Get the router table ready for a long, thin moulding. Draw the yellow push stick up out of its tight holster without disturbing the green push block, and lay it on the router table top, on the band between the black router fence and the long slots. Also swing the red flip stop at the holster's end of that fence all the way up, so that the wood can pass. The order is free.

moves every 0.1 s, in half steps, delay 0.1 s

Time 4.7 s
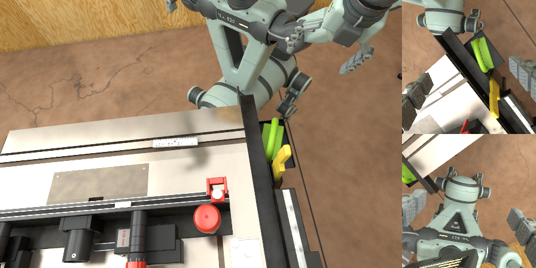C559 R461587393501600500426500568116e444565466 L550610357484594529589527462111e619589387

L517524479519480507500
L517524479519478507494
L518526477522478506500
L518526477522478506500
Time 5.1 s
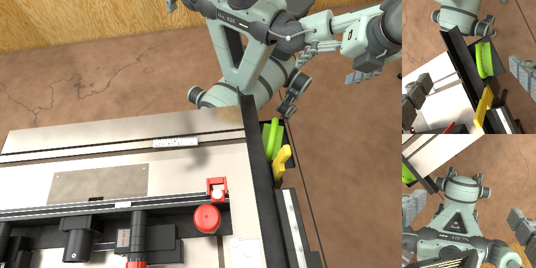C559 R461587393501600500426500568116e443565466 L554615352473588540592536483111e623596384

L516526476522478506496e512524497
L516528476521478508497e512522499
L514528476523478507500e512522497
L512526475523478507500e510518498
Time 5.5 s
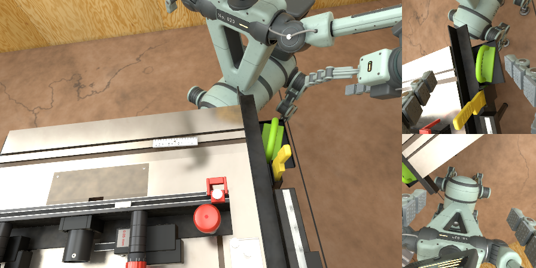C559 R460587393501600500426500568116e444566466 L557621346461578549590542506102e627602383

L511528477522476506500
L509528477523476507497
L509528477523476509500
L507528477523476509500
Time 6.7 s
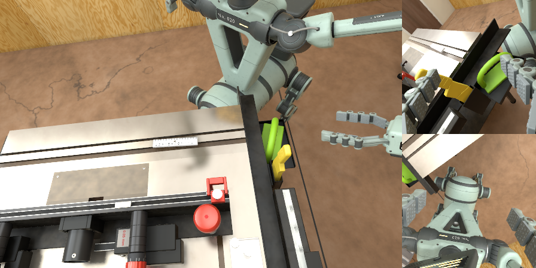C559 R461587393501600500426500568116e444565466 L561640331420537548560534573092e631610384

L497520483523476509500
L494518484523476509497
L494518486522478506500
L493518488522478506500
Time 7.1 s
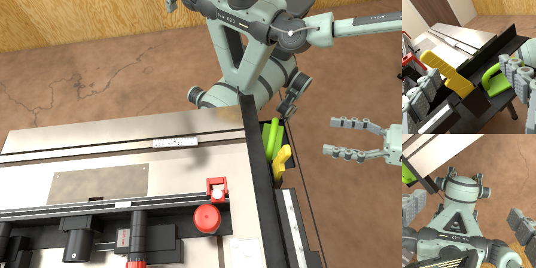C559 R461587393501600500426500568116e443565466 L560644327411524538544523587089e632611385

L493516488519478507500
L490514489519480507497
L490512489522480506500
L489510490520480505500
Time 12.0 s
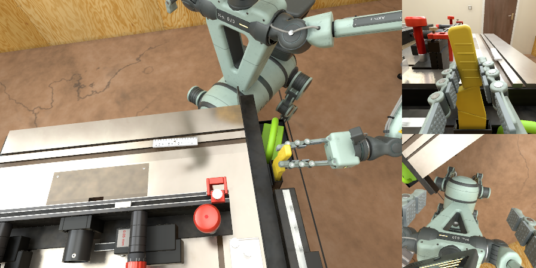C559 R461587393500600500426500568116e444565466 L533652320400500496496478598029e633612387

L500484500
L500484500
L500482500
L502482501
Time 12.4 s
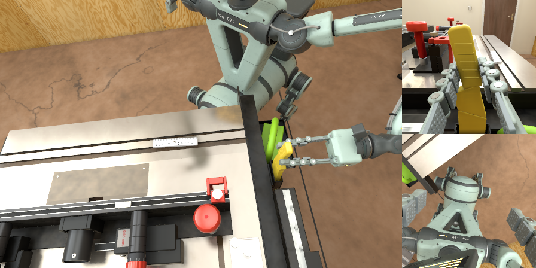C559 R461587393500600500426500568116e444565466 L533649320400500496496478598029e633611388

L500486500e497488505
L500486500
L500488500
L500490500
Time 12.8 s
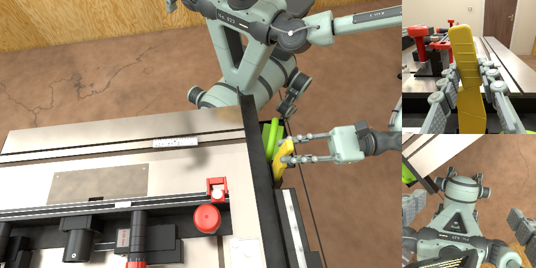C559 R460587393500600500426500568116e444565466 L533646320400500496496478598029e633609389

hold
hold
hold
L500490500
L500482500
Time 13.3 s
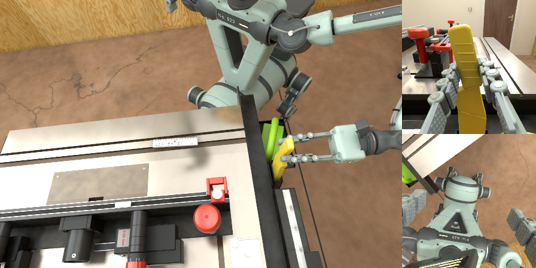C559 R461587393500600500426500568116e444565466 L533645320400500496496478598029e633609390

L500476500
L500474500
L500470500
L500466500
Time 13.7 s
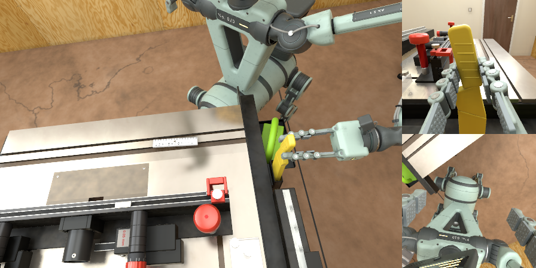C559 R461587393500600500426500568116e444565466 L533640320400500496496478598029e633607391

L500462500
L502462501
L502464501
L500464500e495484511
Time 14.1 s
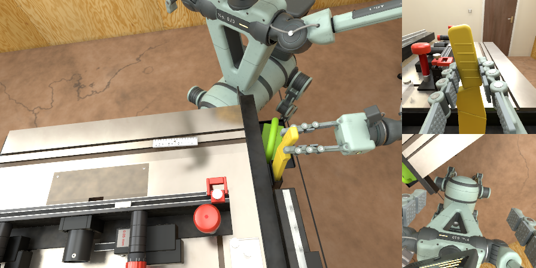C559 R461587393500600500426500568116e444565466 L533632320400500496496478598029e632605394

L497462501
L499462502
L500462500
L498462499
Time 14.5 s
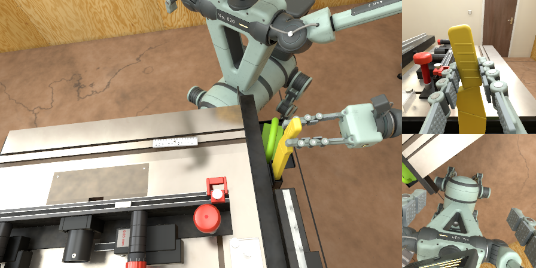C559 R460587393500600500426500568116e444566466 L533624320400500496496478598029e631602397

L498466499
L500468500
L502468501
L502470501e494484508
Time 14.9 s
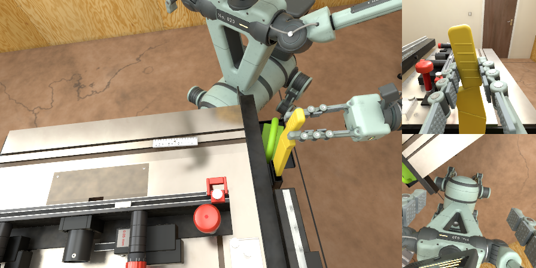C559 R461587393500600500426500568116e444566466 L533616320400500496496478598029e631600398

L500474500
L500478500
L500488500
hold
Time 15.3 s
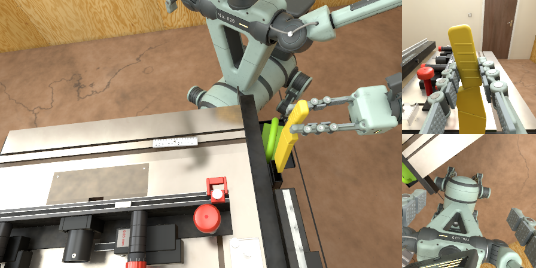C559 R461587393500600500426500568116e444565466 L533610320400500496496478598029e630597399

hold
hold
Le513524500
Le526548497
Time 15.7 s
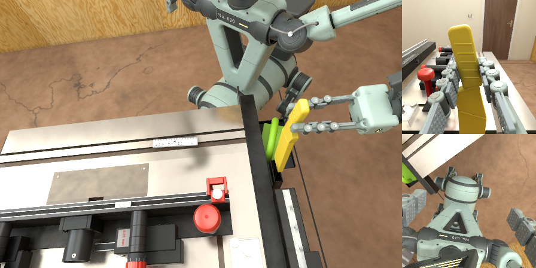C559 R461587393500600500426500568116e443565466 L533610320400500496496478598029e630597399

Le528554493
Le525554490
Le522554491
Le519554489
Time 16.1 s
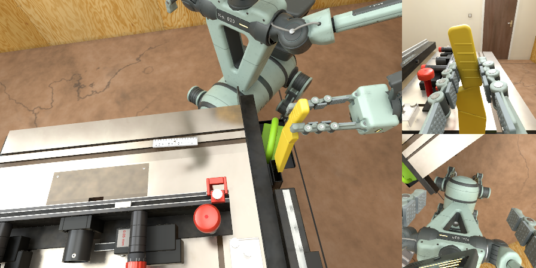C559 R461587393500600500426500568116e444565466 L533610320400500496496478598029e635608398

Le517554488
Le513552486
Le511550487
Le509550486
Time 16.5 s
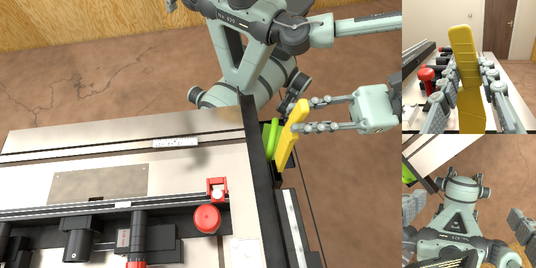C559 R461587393501600500426500568116e443565466 L533610320400500496496478598029e639620395

Le506546487
Le504546487
Le502548483
Le501542485
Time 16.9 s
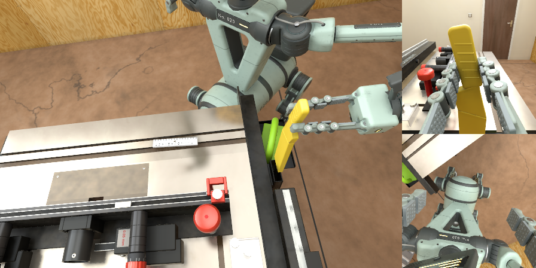C559 R460587393501600500426500568116e444566466 L533610320400500496496478598029e640631392

Le499542484
Le497542483
Le497542483
Le493542483
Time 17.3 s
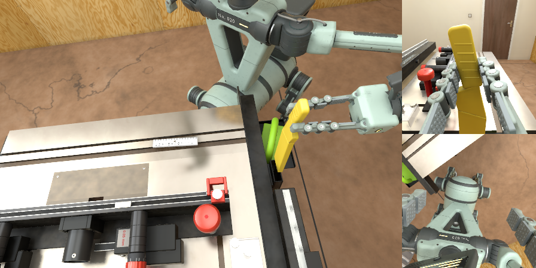C559 R461587393500600500426500568116e444566466 L533610320400500496496478598029e640640388

Le493540483
Le491536482
Le492534485
Le490534484
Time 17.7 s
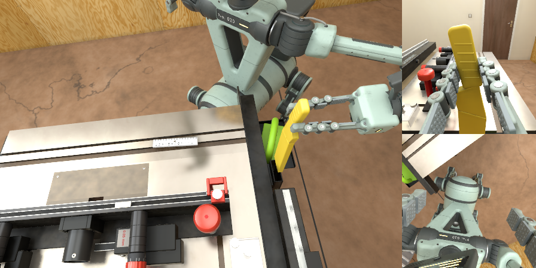C559 R461587393500600500426500568116e444565466 L533610320400500496496478598029e638649385

Le487536481
Le488534483
Le486532482
Le487530485
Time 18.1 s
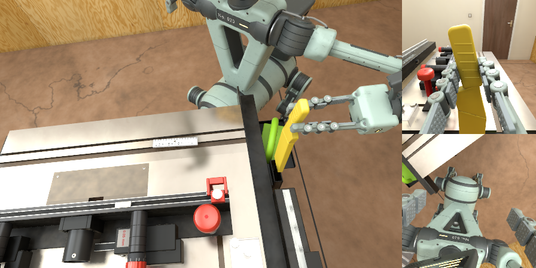C559 R461587393500600500426500568116e444565466 L533610320400500496496478598029e636657381

L499494502502500496500e488516483
L496490503502500492500
L493484501501500489500
L491484500499500488500
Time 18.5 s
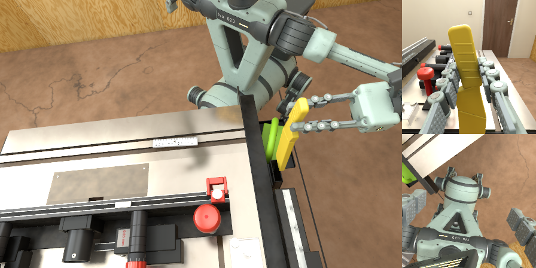C559 R461587393500600500426500568116e444565467 L533609320400503496495478597029e633660377

L487484500500500487500
L484484501501500485500
L479484503501498485500
L473486500502498483500
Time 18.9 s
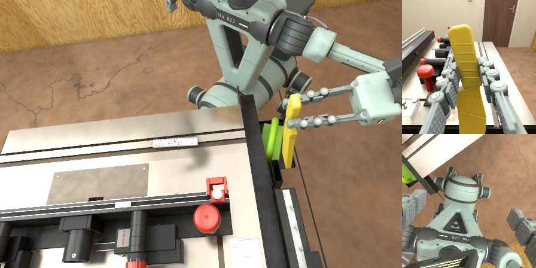C559 R461587393500600500426500568116e444565467 L530605321401514496493478597029e631654371

L467488500501500480500
L462490500501500480500
L455492501501500480500
L451494501501500479500
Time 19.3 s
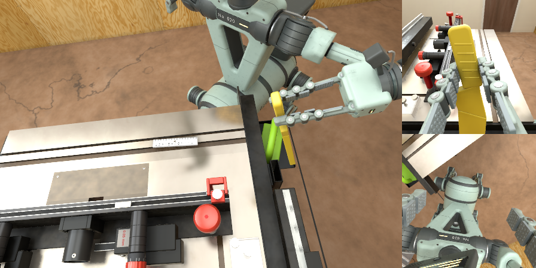C559 R461587393500600500426500568116e444565466 L523603321404529496490479597029e626646363

L444500502500500478500
L439502502500500478500
L436506500501498476500
L432510498501498474500
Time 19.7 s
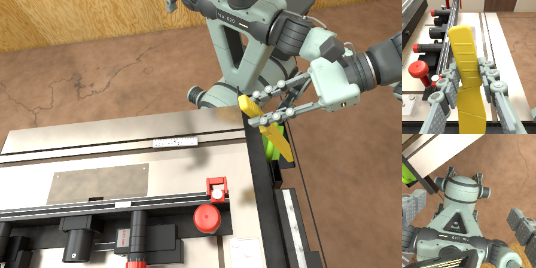C559 R461587393500600500426500568116e444565466 L511602321411545496486481597029e616637352

L428512498501500474500
L423516499501500474500
L421520498500500473500e424446468
L419524497500500473500
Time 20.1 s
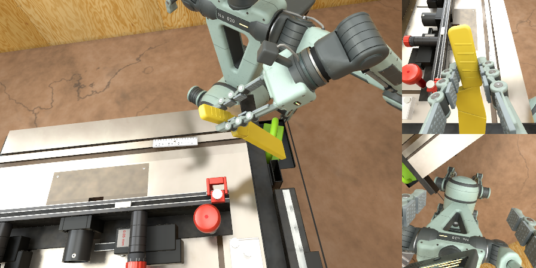C559 R461587393500600500426500568116e444565467 L495605321422562497482483597029e601626342

L421526498500498473500
L421534498501498474500
L423536499501500474500
L426540498500500471500
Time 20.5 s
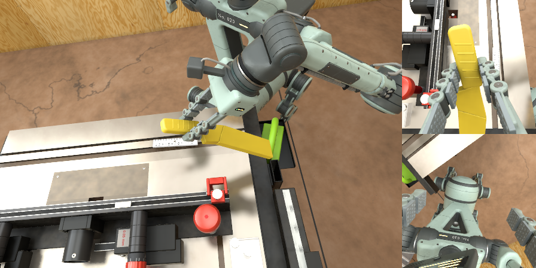C559 R461587393500600500426500568116e444565466 L477612320437578497479486597029e582615337

L427540500500500471500
L428540501500500473500
L434540499500500473500
L437542497500498473500
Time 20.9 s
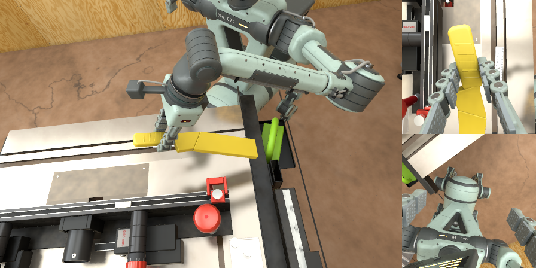C559 R461587393500600500426500568116e444565466 L460621320456590498477490597029e560608336

L441544494500498473500
L447546495500500473500
L453546497501500474500
L455546496501500476500
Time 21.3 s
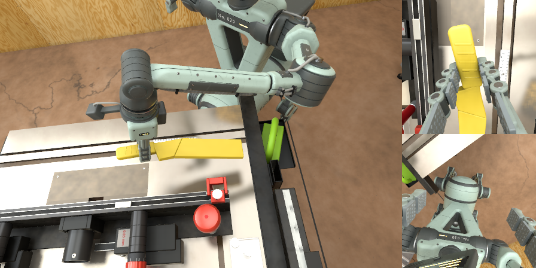C559 R461587393500600500426500568116e444565466 L447631319476597499475495597029e537606340

L460544496499500475500
L466544497499500475500
L472542498500500482500
L477540498499500493500
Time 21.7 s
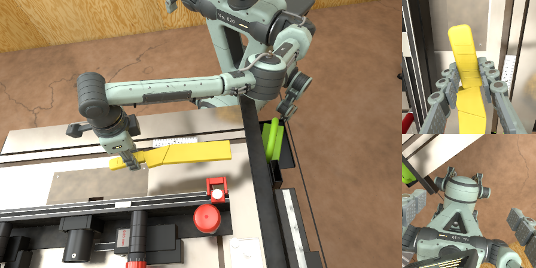C559 R460587393500600500426500568116e444565466 L438641318495600500474499597029e516608347

L481538498499500497500
L483536498
L485534499
L489532499
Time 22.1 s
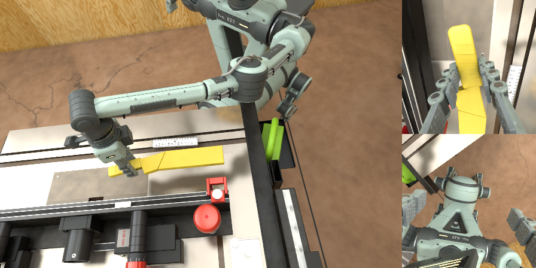C559 R461587393500600500426500568116e444565466 L434650318499600500474500597029e510612349

L492530498
L495528497
L496524498
L498520499
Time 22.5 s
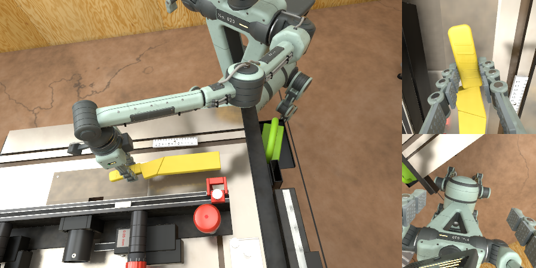C559 R460587393500600500426500568116e444565466 L432657317499600500474500597029e509615348

L498518499
L500518500
L500512500
hold
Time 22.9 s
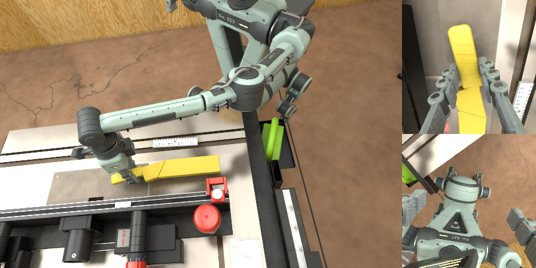C559 R460587393500600500426500568116e444565466 L431661317499600500474500597029e510617347

hold
L502500501
L502504501
L500508500
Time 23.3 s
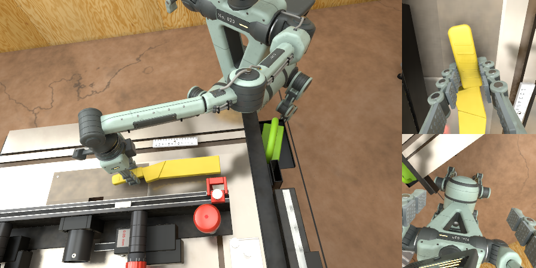C559 R460587393500600500426500568116e444565466 L431662317499600500474500597029e510617347

L500510500
L500512500
L502512501
L502512501
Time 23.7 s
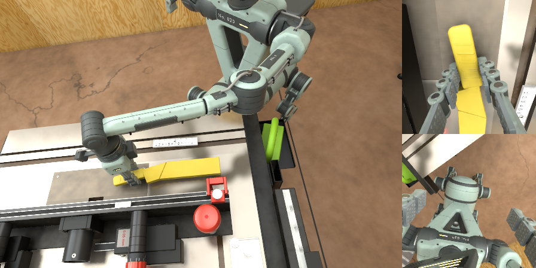C559 R461587393500600500426500568116e444565466 L431665317499600500474500597029e511618346

L499512502
L499508502
L499504502
L500502500
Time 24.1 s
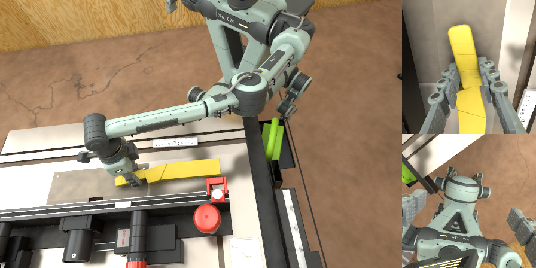C559 R461587393500600500426500568116e444565466 L431667317499600500474500597029e511620345

L500502500501500498500
hold
hold
L500502500500500500523
hold
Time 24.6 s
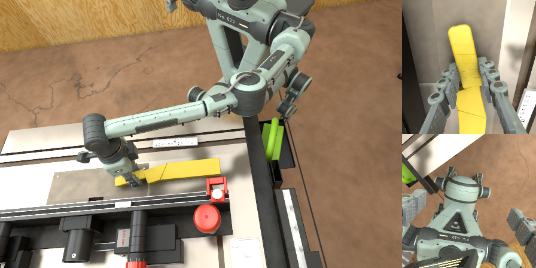C559 R461587393500600500426500568116e444565466 L431667317499600500474500597029e511620346

hold
hold
hold
hold
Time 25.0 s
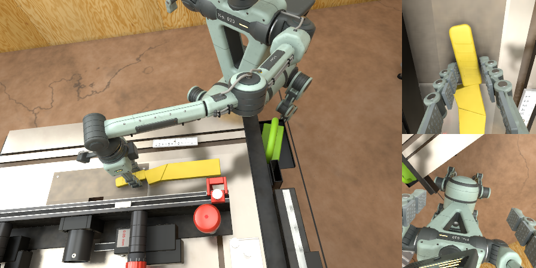C559 R461587393500600500426500568116e444565466 L431667318499600500474500597042e511620346

hold
hold
L502492501
L503482499
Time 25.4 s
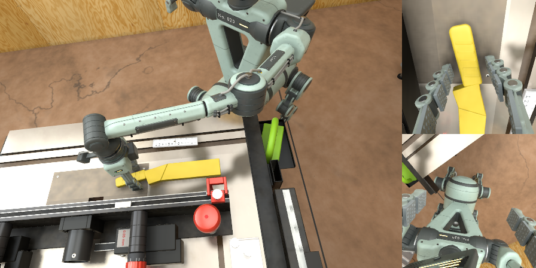C559 R461587393500600500426500568116e444565466 L431667318499600500474500597052e511620346

L503478499
L504478502
L504478500
L507476499497498501500e511480501
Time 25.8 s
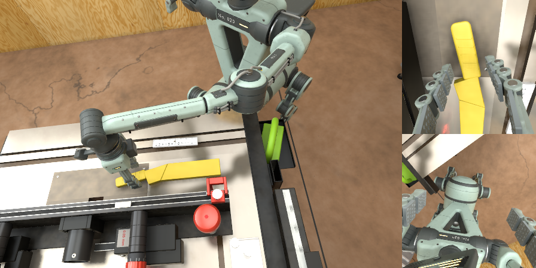C559 R460587393500600500426500568116e444565466 L432662318499600500474500597052e511618346

L508476502494492504500
L511476501489484508500
L513478500489482510500
L515480501489482508500
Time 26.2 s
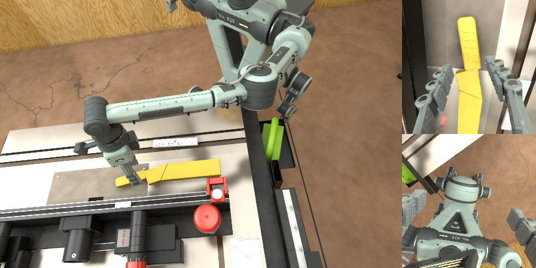C559 R460587393501600500426500568116e444565466 L434657318495600493466505594052e516613345

L517480502489480508500
L518482500487480509500
L522484500486480511500
L527486500486480511497
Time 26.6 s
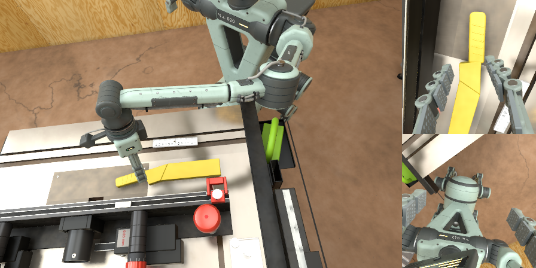C559 R461587393501600500426500568116e444565466 L438653318490598482452511587052e525609342

L529488499487478509500
L529490499487478509500
L531492499486478511494
L535494501486478511492
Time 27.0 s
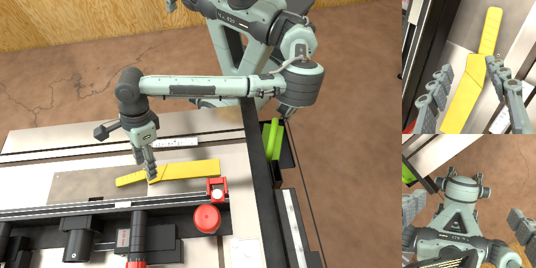C559 R460587393501600500426500568116e444565466 L444650318486594469437515576051e536606339

L538496500487478509500
L538500500487478509497
L539502501486478511500
L541504502486476511500
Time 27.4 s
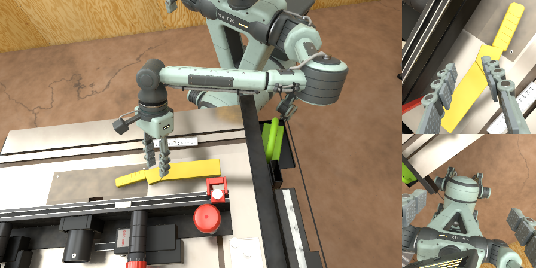C559 R460587393501600500426500568116e444565466 L453650318484589456424517562041e546605338

L539502501487476509500
L540504499487478509495e530490503
L539508497485478508500
L539508497484478510500
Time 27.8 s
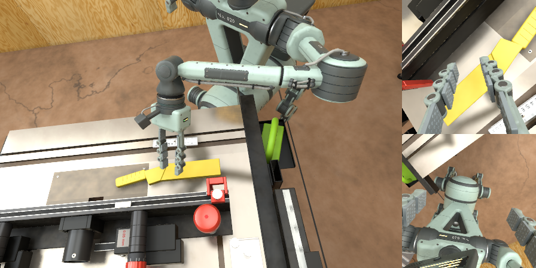C559 R461587393501600500426500568116e444565466 L462650318485581444413516546036e554603338

L537508498487478509500
L538508496487478509500
L535510497487478509500
L535512497487480509500
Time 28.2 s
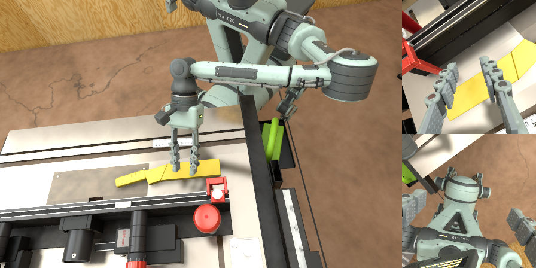C559 R461587393501600500426500568116e444565466 L470652317490573433405513529036e559604338

L533510496488480507500
L531510495489480508500
L527510495489482508500
L523512493489484508500
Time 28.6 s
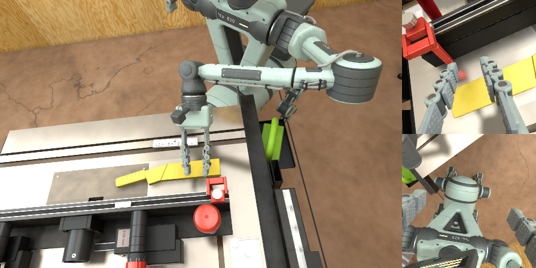C559 R461587393501600500426500568116e444565466 L478655316495566425401507513036e561605338

L520510494490484506500
L520508496490484506500
L519508498490486506500
L515506496491488505500e495498502
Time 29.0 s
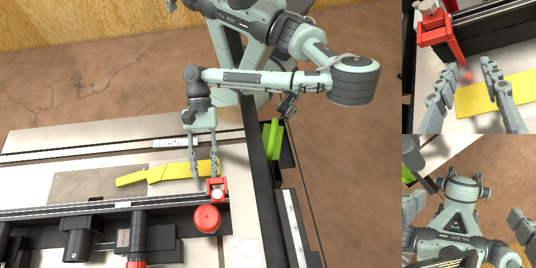C559 R461587393500600500426500568116e444565466 L482657315501560420400502501036e561606337

L513506495495492502500e499496502
L511506496
hold
hold
